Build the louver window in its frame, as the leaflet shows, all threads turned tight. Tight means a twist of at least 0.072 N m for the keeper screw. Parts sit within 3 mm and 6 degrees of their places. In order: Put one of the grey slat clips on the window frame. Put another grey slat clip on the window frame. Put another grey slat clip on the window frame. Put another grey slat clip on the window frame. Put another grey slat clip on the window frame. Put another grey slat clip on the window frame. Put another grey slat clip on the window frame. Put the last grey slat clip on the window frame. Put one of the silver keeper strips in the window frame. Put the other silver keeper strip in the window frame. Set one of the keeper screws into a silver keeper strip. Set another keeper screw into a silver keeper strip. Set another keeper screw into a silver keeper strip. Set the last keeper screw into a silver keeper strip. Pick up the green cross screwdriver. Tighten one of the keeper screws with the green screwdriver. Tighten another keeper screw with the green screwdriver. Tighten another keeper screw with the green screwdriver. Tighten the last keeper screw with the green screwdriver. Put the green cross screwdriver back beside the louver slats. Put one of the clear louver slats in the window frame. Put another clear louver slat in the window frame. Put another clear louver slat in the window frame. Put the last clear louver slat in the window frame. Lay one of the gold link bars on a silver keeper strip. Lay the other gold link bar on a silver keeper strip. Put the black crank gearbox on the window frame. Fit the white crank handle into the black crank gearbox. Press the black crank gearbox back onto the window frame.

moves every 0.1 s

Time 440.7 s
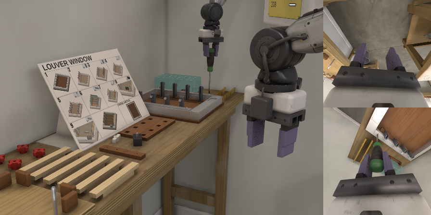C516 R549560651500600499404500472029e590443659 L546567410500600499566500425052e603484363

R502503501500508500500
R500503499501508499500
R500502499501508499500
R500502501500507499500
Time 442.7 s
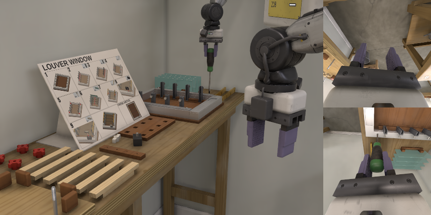C516 R549560651501600500403501525029e591444660 L546567410500600499566500425052e603484363

R500502500500507499500
R502502500500507500500
R502503500500508500500
R500503500500508499500
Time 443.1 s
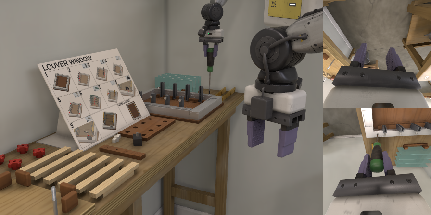C516 R549560651500600499407501536029e592444660 L546567410500600499566500425052e603484363

R500503498501508499500
R502502498501507500500
R501502499500505500500
R500502500
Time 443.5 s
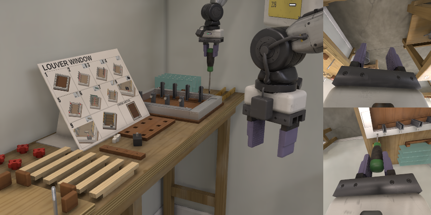C516 R549560651501600500410501543029e592445660 L546567410500600499566500425052e602484363

hold
hold
R501500499
R501498499
R501497500
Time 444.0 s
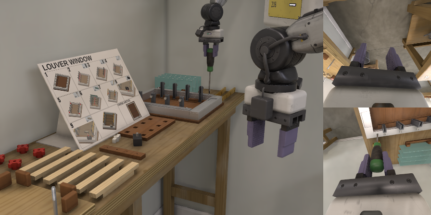C516 R549560651500600500410500543029e592444660 L546567410500600499566500425052e603484363

R500496500499497499500
R500498500500487500500
R500499501500476500500
R501500501500463500500
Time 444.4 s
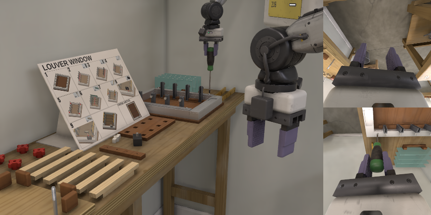C516 R549559651501600500403501526029e591443659 L546567410500600499566500425052e603484363

R500500501500453500500
R499500501499448500500
R499500501499447500500
R499500500500447500500
